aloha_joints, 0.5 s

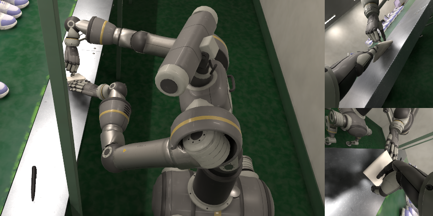R joints 74 46 -31 53 93 -99 -125, 675 -385 836, 29 14 -95, -41 91 1, 13, tips 13 21 104, 13 57 105, 5 37 62, -8 34 55, -18 33 50. L joints 75 -8 -86 84 -4 -70 68, 586 -262 809, 35 -12 -93, -81 45 -36, 24, tips 47 -87 62, 23 -121 81, 4 -126 88, -15 -122 81, -33 -104 71. Torso joints 168. Camera 360 800 1910, -6 -69 -73, -99 -2 11
[1.303, -0.133, -1.505, 1.470, -0.074, -1.222, 1.181, 0.29, 0.047, -0.087, 0.062, 0.023, -0.121, 0.081, 0.004, -0.126, 0.088, -0.015, -0.122, 0.081, -0.033, -0.104, 0.071, 1.294, 0.797, -0.535, 0.917, 1.626, -1.732, -2.174, 0.16, 0.013, 0.021, 0.104, 0.013, 0.057, 0.105, 0.005, 0.037, 0.062, -0.008, 0.034, 0.055, -0.018, 0.033, 0.050, 0.168]

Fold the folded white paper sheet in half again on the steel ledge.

[1.329, -0.299, -1.520, 1.245, -0.099, -1.262, 1.272, 0.31, 0.047, -0.088, 0.062, 0.022, -0.121, 0.081, 0.003, -0.128, 0.086, -0.015, -0.122, 0.081, -0.033, -0.104, 0.071, 1.293, 0.799, -0.535, 0.916, 1.627, -1.732, -2.176, 0.16, 0.013, 0.021, 0.104, 0.012, 0.056, 0.105, 0.005, 0.037, 0.062, -0.008, 0.034, 0.055, -0.017, 0.033, 0.050, 0.168]
